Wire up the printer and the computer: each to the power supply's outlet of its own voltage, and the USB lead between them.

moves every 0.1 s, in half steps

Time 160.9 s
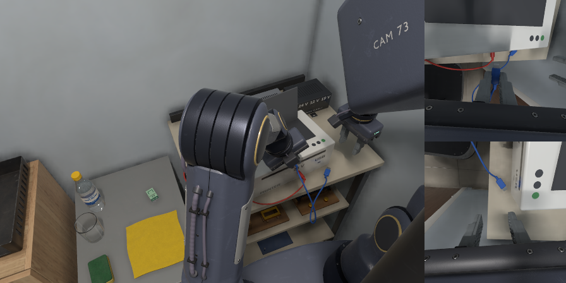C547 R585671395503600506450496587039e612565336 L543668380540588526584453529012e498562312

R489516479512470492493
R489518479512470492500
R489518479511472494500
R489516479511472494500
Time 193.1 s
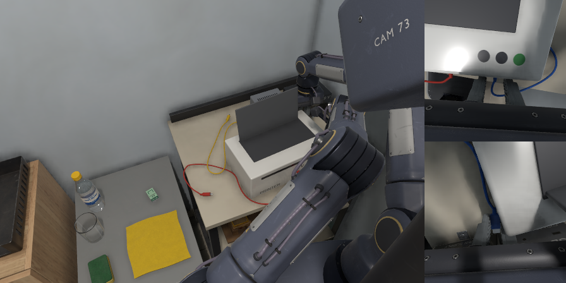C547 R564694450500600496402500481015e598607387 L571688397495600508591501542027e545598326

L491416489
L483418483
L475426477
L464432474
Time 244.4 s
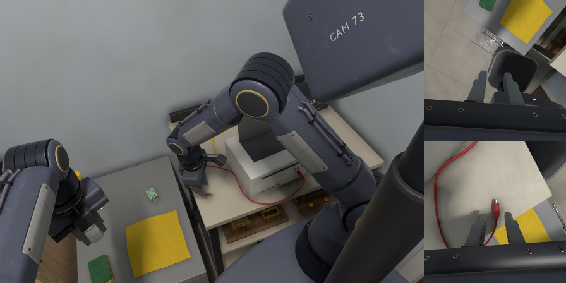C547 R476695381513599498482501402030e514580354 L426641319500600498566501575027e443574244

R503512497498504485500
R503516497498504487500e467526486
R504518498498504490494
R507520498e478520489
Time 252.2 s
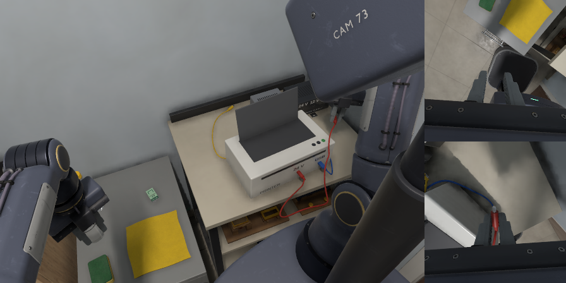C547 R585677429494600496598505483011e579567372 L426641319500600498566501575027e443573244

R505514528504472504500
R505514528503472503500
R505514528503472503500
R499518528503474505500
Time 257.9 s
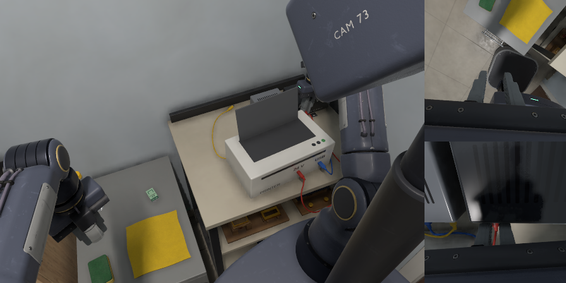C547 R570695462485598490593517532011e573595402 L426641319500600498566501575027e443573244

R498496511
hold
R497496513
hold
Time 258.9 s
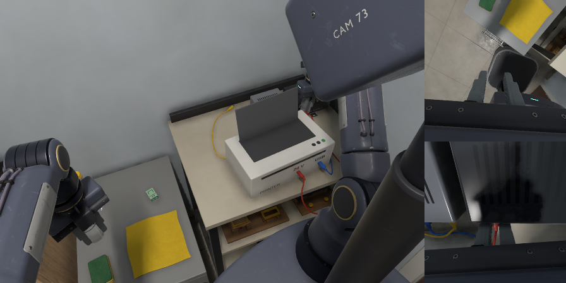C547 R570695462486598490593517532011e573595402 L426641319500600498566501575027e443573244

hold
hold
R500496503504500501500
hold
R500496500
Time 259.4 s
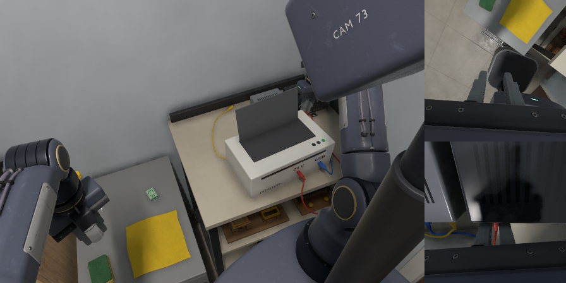C547 R570695462485598491593517532011e573594402 L426641319500600498566501575027e443573244

hold
R501496499
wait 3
R503496497
hold
R501494496
R502494494
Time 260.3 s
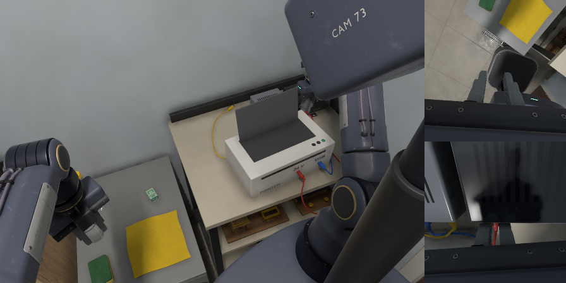C547 R570695462485599492593517532011e573594402 L426641319500600498566501575027e443573244

hold
hold
R500498497
hold
hold
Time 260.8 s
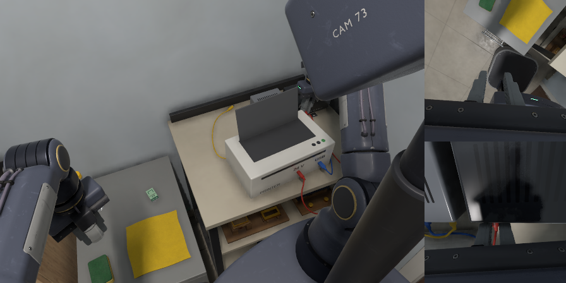C547 R570695462485599492593517532011e573594402 L426641319500600498566501575027e443573244

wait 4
R501498499500500500516
hold
hold
hold
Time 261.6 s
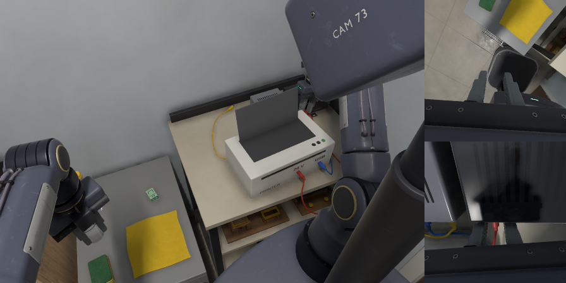C547 R570695462485599492593517532027e573594402 L426641319500600498566501575027e443573244

R501494499
R503480500
R504464501
R506448502
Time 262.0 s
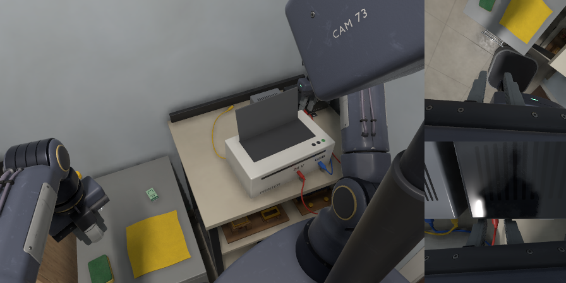C547 R570692462485599492593517532027e574592401 L426641319500600498566501575027e443573244

R509442502
R509444502
R507454501
R504472501
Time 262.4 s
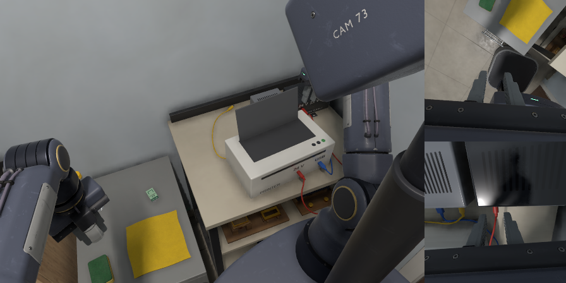C547 R572681463485599492593517533027e575588398 L426641319500600498566501575027e443573244

R503488500
hold
hold
R488490508503504500500
R474480520507510498503
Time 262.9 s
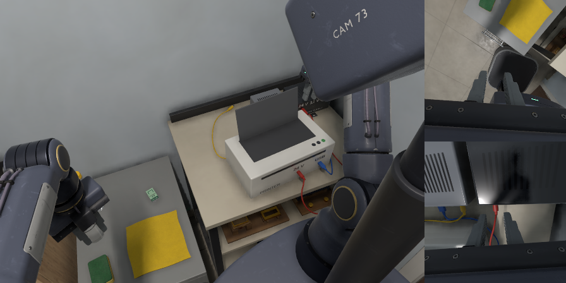C547 R571680463485599492593517532027e574588397 L426641319500600498566501575027e443573244

R460468534510516498500
R453464538511520496500
R447464539513522498495
R444472533513524498494
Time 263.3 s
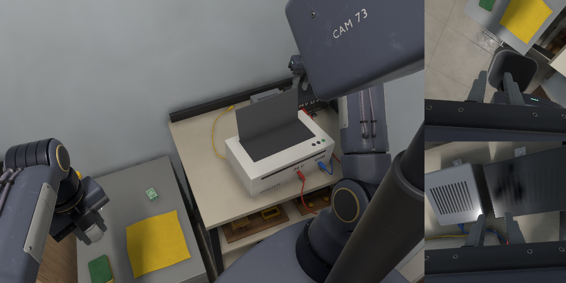C547 R562673471487599502597513520030e569587397 L426641319500600498566501575027e443573244

R438484522511528496500
R431498511510530495500
R427502504508532497500
R427504504508532497500
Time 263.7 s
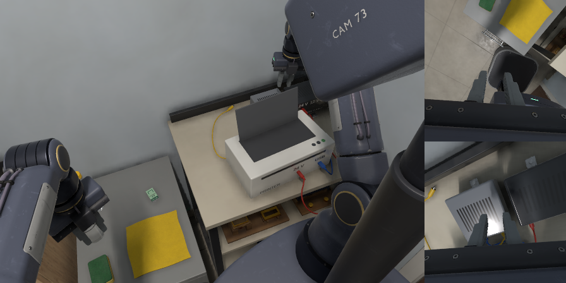C547 R548672474491599511600509500024e560586395 L426641319500600498566501575027e443573244

R428504506508532497500
R425506506508532497500
R428502506510530498503
R428502506510530498497
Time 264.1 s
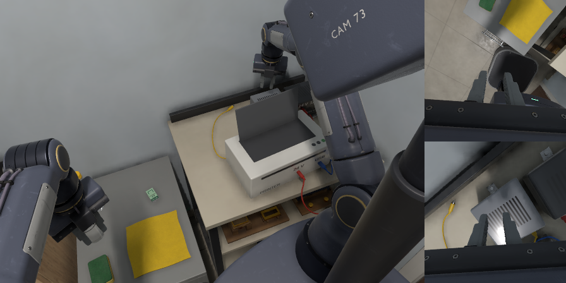C547 R533673476496598518597508479024e549587394 L426641319500600498566501575027e443573244

R427504507510532495500
R429508504510530495500
R431514500508530497500
R433518497508530497500
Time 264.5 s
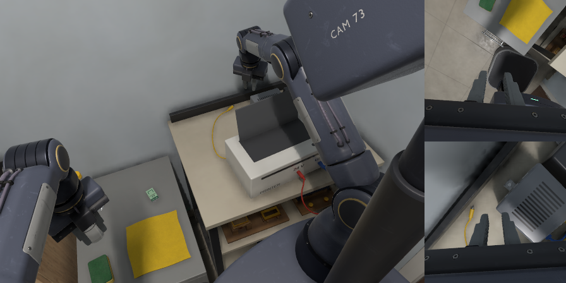C547 R518675477504597524591507459021e536591392 L426641319500600498566501575027e443573244

R433522494510530495500
R432524493510528495500
R430526491510528495500
R437526492507528495503
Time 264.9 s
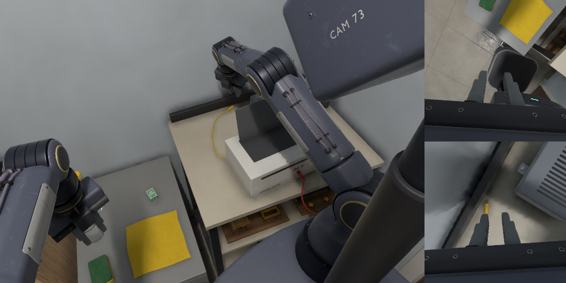C547 R504680476512595528581507441021e523599390 L426641319500600498566501575027e443573244

R456538498505522497500
R481548507504512498500
R498550511503506500500
R505540512501502501503
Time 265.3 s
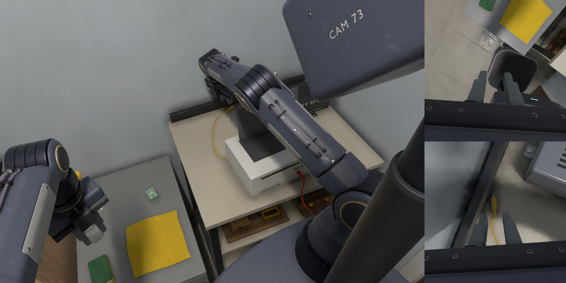C547 R497689477518594529574507433024e517610391 L426641319500600498566501575027e443573244

R506524508500500500495
hold
hold
hold
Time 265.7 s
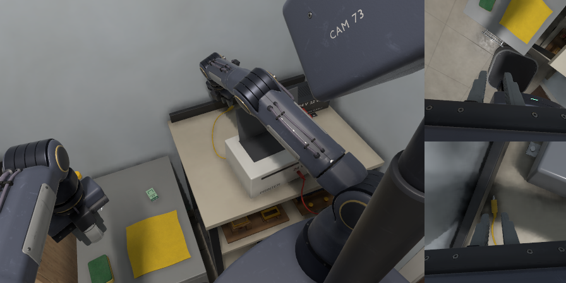C547 R498692478518594529574507433019e517612392 L426641319500600498566501575027e443573244

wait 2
R503500500
R503504500
R504508501
R504508501
R506508502
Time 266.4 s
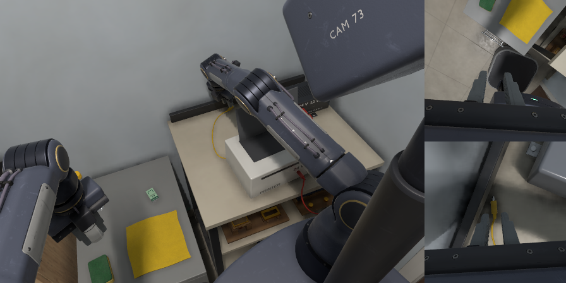C547 R498694478518594529574507433019e517613393 L426641319500600498566501575027e443573244

R503510503
R504510504
R503510503
R506510502
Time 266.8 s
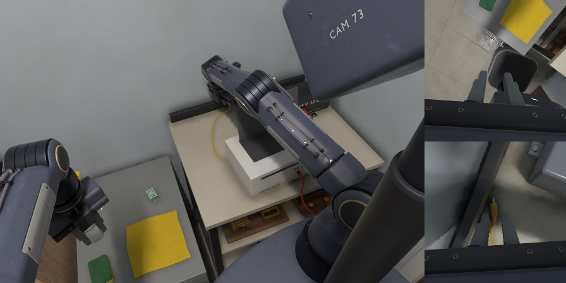C547 R499696479518594529574507433019e517615394 L426641319500600498566501575027e443573244

R506510502499500501500
R506510502
R503510503
R501510501
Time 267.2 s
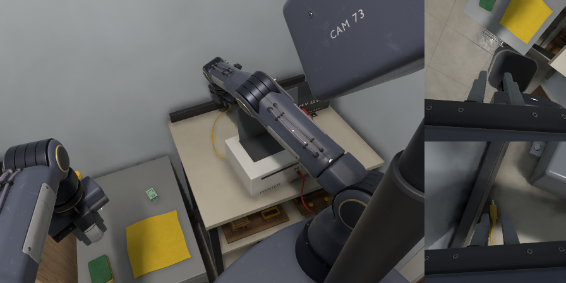C547 R499698480517594529574507433019e518616395 L426641319500600498566501575027e443573244

R503510503
R504510501
R506510502
R506510502
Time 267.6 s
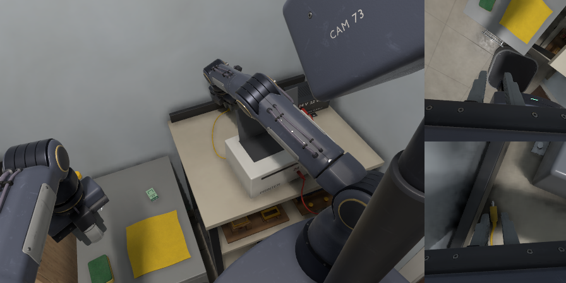C547 R500701481517594529574507433019e518618396 L426641319500600498566501575027e443573244

R503510503
R501510501
R503508500
R503504500
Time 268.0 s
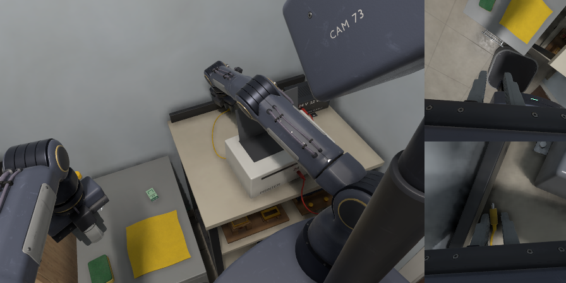C547 R500703481517594529574507433019e518620396 L426641319500600498566501575027e443573244

hold
hold
hold
R503500500500500500481
hold
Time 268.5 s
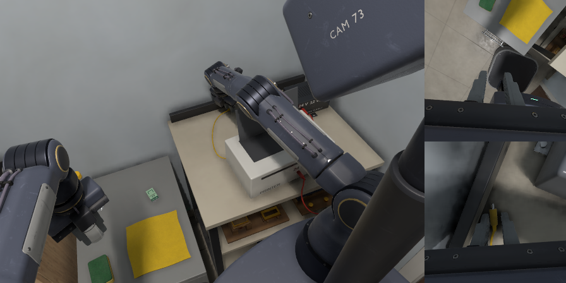C547 R500703482517594529574507433019e518620397 L426641319500600498566501575027e443573244

hold
hold
hold
hold
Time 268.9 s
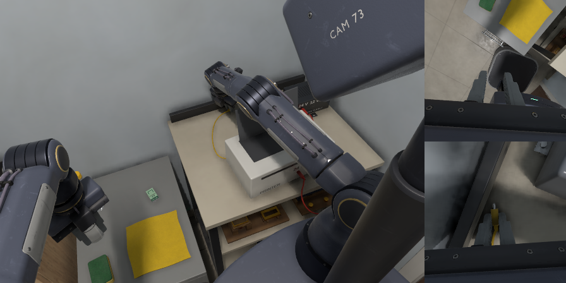C547 R500703482517594529574507433011e518621397 L426641319500600498566501575027e443573244

R501498499
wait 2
R500486494
R496470489
R494454486
R495446482
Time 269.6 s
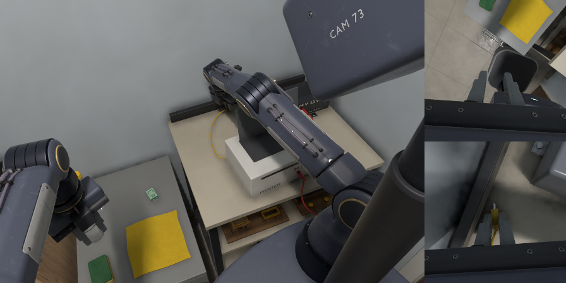C547 R499698480517594529574507433011e518617395 L426641319500600498566501575027e443573244

R502444483499498501500
R512446484496496502500e503458484
R525450487493492502500
R532452491492490503500
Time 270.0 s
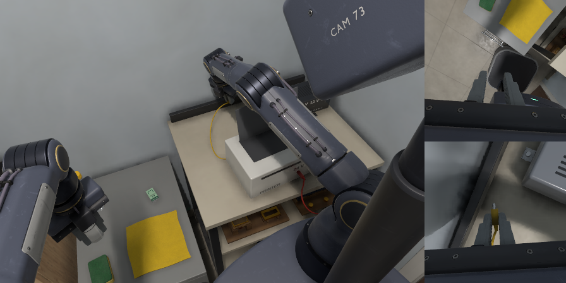C547 R501688477515595527576506435011e519607392 L426641319500600498566501575027e443573244

R539454492490490505500
R542456492490490505500
R544458493490490505500
R545466494492490503500
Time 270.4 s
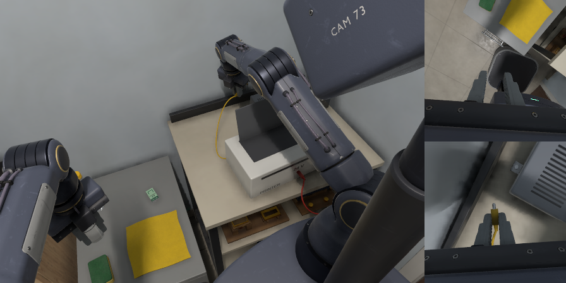C547 R509679476510597522580505440011e526598392 L426641319500600498566501575027e443573244

R551478500492488501500
R560490505493486502500
R563498508493486502500
R560498508494486500500
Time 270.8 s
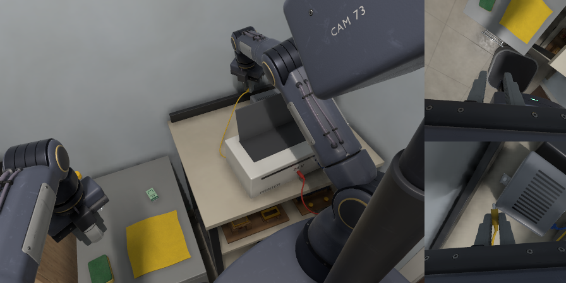C547 R520676477507598518585503448011e534594394 L426641319500600498566501575027e443573244

R561496506494486500500
R561496506496486502500
R561496506496486502500
R561496506494486500500
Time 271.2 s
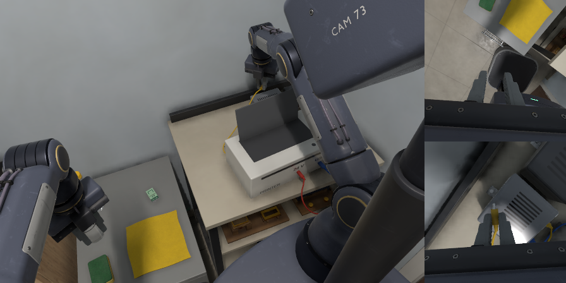C547 R532676478505599515590502457011e542593396 L426641319500600498566501575027e443573244

R557498505494486500500
R558496506494486500500
R560496508496486502500
R560496508496486502500
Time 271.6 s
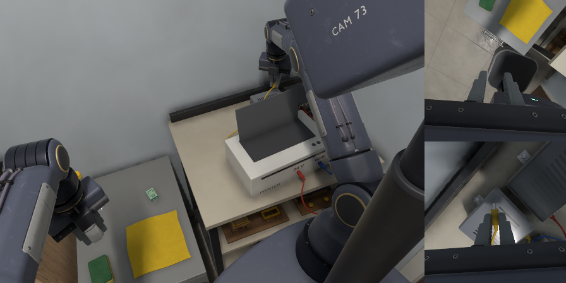C547 R544675480503599511594501466011e550593399 L426641319500600498566501575027e443573244

R561496506494486500500
R561496503496484499500
R559498499498482496500
R560500492502482491500
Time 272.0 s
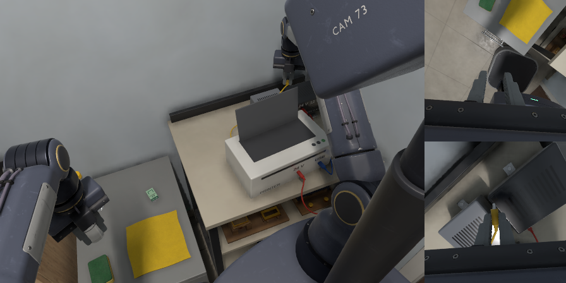C547 R557675481503600509597499477011e557593401 L426641319500600498566501575027e443573244

R562502488505480488500
R561500485508478485500
R561500485508478485500
R561500485508478485500
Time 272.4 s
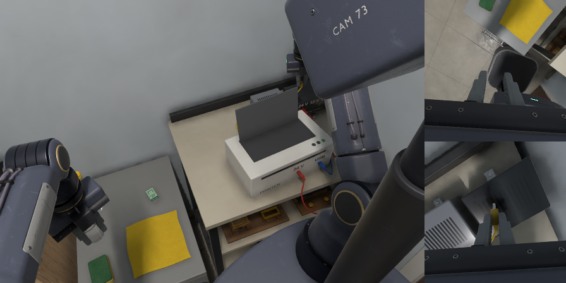C547 R569676478510598514599491492011e560588398 L426641319500600498566501575027e443573244

R561500485506478487500
R561500482508478485500
R557502478506478487500
R552506474508478488500
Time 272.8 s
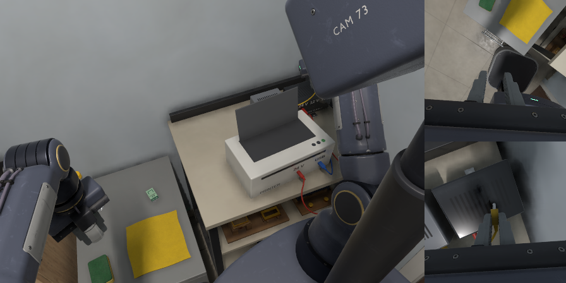C547 R581676475517596521598481507011e564583394 L426641319500600498566501575027e443573244

R543512469509480490500
R536518460511482491500
R530520454511482494500
R527520454511480496500
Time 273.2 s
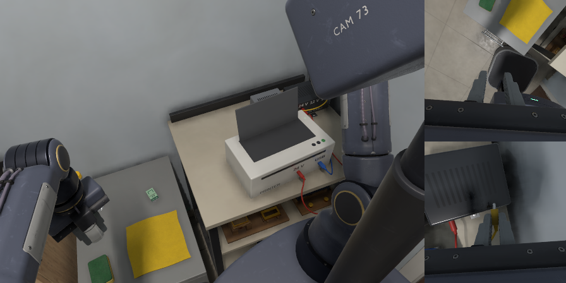C547 R589680468519593530595474518011e568578389 L426641319500600498566501575027e443573244

R528520453511480496500
R527522454510482495500
R523526465510484495500
R517532481507488495500
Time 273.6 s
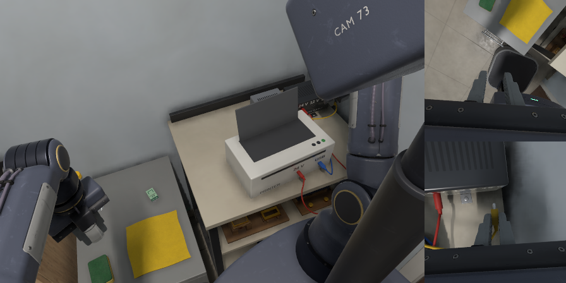C547 R594685460517590540591470529011e573574384 L426641319500600498566501575027e443573244

R510542501
R503546518
R497538524
R496524523501500501500
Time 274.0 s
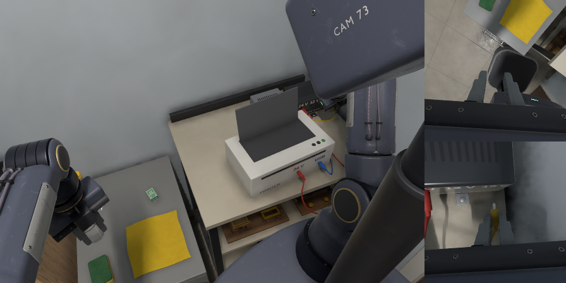C547 R595693462518590541590468531011e573580390 L426641319500600498566501575027e443573244

R497512513
hold
hold
R500498497
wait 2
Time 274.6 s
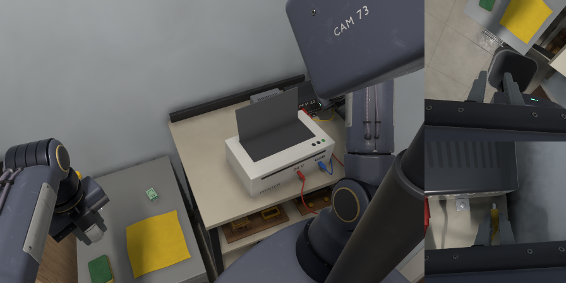C547 R594695464517589542590469531011e573581392 L426641319500600498566501575027e443573244

hold
R499498501
R499498504
R498498506
R499496507
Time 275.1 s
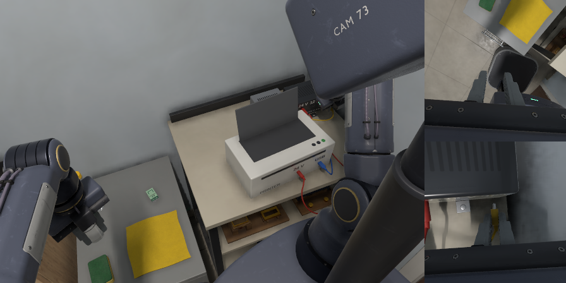C547 R594695465517589541590469531011e573582393 L426641319500600498566501575027e443573244

R498496506
R498496506
R497498503
R499498501
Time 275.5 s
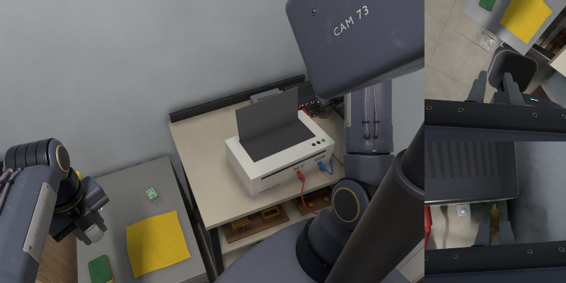C547 R593695466517589541590469531011e572582393 L426641319500600498566501575027e443573244

R500498500
R501498501
R500498503
hold
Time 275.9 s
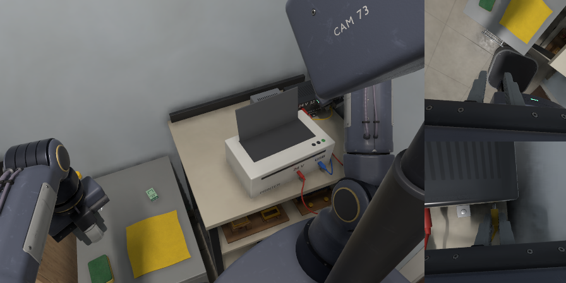C547 R593695467517589541590469531011e572582393 L426641319500600498566501575027e443573244

R499498501
hold
R499498501
hold
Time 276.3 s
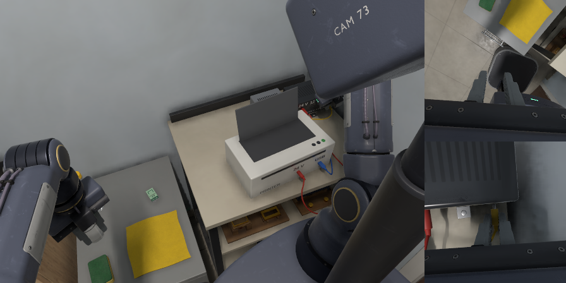C547 R593695467517589541590469530011e572583393 L426641319500600498566501575027e443573244

R499498501
R499498501
R500498503
R499498504
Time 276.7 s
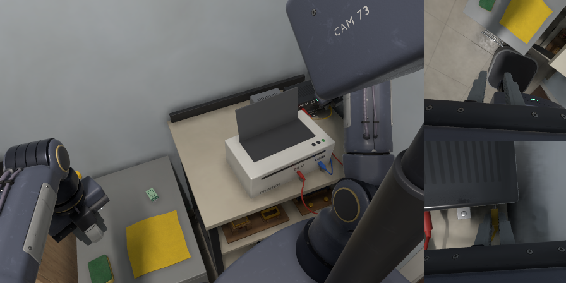C547 R593695468517590541590469531011e572583394 L426641319500600498566501575027e443573244

hold
R499498504
hold
R499498504
R499498504
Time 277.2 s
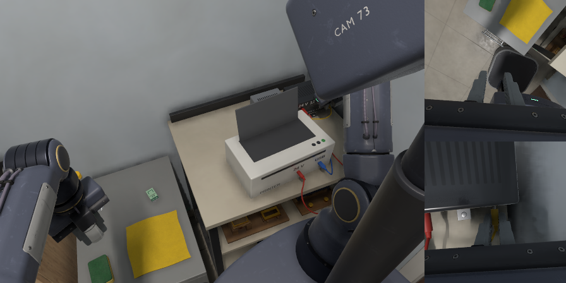C547 R593695468517590541590469531011e572583394 L426641319500600498566501575027e443573244

R498498506
hold
R498498506
R496498507
R498498509
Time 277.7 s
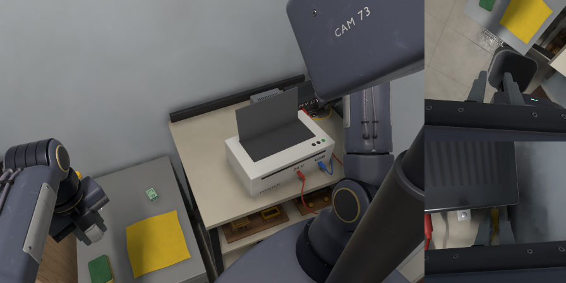C547 R593695468517590541590469530011e572583394 L426641319500600498566501575027e443573245

R498498509
R496498510
hold
R496498510
